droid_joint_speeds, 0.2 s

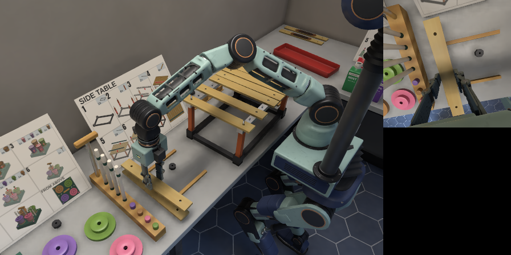R joints -30 57 56 71 -46 74 82, 343 521 77, 0 0 -100, 5 -100 0, 40. Torso joints 275. Base. Camera -172 908 880, 49 -55 -67, -75 -67 0

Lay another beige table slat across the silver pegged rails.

[0.01, -0.19, 0.17, -0.26, 0.12, 0.41, -0.12, 1.00, -0.001, 0.000, 0.000, 0.00]
